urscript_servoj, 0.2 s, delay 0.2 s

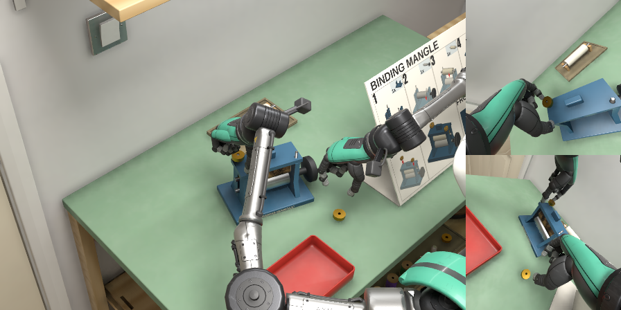R joints 115 32 -87 124 -114 83 -103, 454 23 922, 0 0 -100, 96 29 0, 26, tips 15 18 125, 16 75 126, 6 44 74, -10 40 66, -21 39 59. L joints 98 44 -65 98 62 -83 41, 626 149 961, 2 0 -100, -99 15 -2, 33, tips 15 -13 124, 15 -80 125, 6 -44 74, -10 -40 66, -21 -39 59. Torso joints 146. Base. Camera -108 850 1967, 52 -49 -70, -68 -74 1
servoj([2.0018, 0.5603, -1.5120, 2.1626, -1.9950, 1.4480, -1.8007]) # right
rq_move(186) # right
set_thumb([0.015, 0.018, 0.125]) # right
set_index([0.016, 0.075, 0.126]) # right
set_middle([0.006, 0.044, 0.074]) # right
set_ring([-0.010, 0.040, 0.066]) # right
set_little([-0.021, 0.039, 0.059]) # right
servoj([1.7143, 0.7680, -1.1262, 1.7102, 1.0894, -1.4436, 0.7090]) # left
rq_move(167) # left
set_thumb([0.015, -0.013, 0.124]) # left
set_index([0.015, -0.080, 0.125]) # left
set_middle([0.006, -0.044, 0.074]) # left
set_ring([-0.010, -0.040, 0.066]) # left
set_little([-0.021, -0.039, 0.059]) # left
set_torso([0.146])
set_base([0.000, 0.000, 0.0000])

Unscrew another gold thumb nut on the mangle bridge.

servoj([2.0021, 0.5606, -1.5117, 2.1636, -1.9949, 1.4485, -1.8001]) # right
set_thumb([0.015, 0.019, 0.125]) # right
set_ring([-0.010, 0.040, 0.065]) # right
servoj([1.6783, 0.7901, -1.0723, 1.6588, 1.2591, -1.3454, 0.3455]) # left
rq_move(166) # left
